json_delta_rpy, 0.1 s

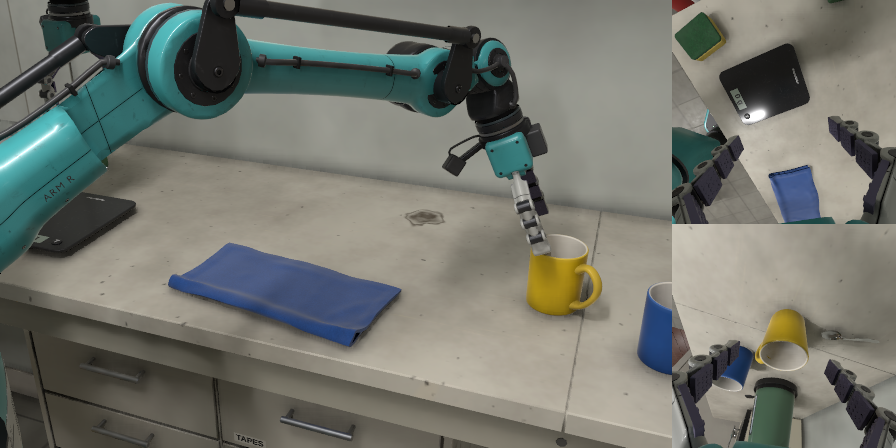R 832 -56 116, 34 -25 -91, 59 80 0, 116. L 282 487 208, 0 0 -100, 81 59 0, 116. Camera 189 -809 582, 36 83 -43, 92 -40 -1

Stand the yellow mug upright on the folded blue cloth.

{"right": {"position": {"x": 4.7, "y": -3.5, "z": -11.6}}}
